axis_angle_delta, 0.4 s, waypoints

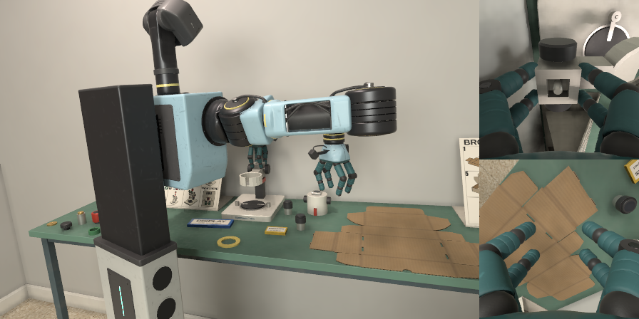R 376 -317 960, 0 0 -100, 34 94 0, 50, tips 19 -33 131, 19 33 131, -19 33 131, -19 -32 131. L 575 114 950, -1 1 -100, -94 -34 1, 40, tips 19 27 130, 19 -29 131, -19 -29 131, -19 27 131. Base. Camera -527 -737 1262, 74 64 -20, 64 -76 -7

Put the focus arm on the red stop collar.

right position: 0.0 0.1 0.0; gripper: 5.0; thumb: 0.0 0.0 0.0; index: 0.0 0.0 0.0; middle: 0.0 0.0 0.0; ring: 0.0 -0.2 0.0
left position: -0.1 0.0 -1.0; rotation: -0.39 0.92 -0.02 0.6; gripper: 2.5; thumb: 0.0 -1.6 -0.4; index: 0.0 2.8 -0.9; middle: 0.0 2.8 -1.0; ring: 0.0 -2.7 -1.0
base: 0.0 0.0 -0.1
